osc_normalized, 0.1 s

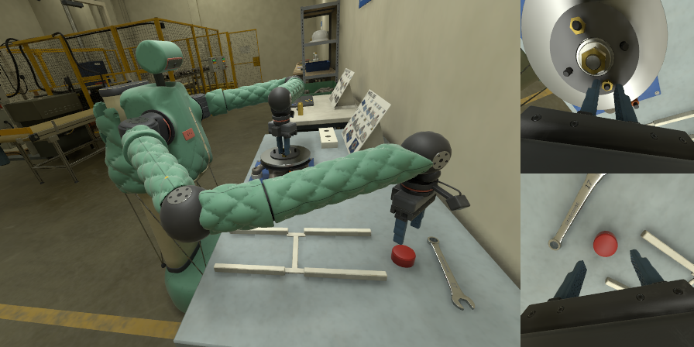R 939 -466 103, 0 0 -100, -67 -74 0, 72. L 590 -82 165, -1 0 -100, 83 -55 -1, 24. Base. Camera 729 -973 535, -24 86 -45, 97 21 -12

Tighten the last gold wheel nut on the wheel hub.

[0.000, 0.000, 0.000, 0.000, 0.000, 0.000, -0.30, 0.000, 0.002, -0.017, 0.000, 0.000, 0.000, 0.57, 0.000, 0.000, 0.000]
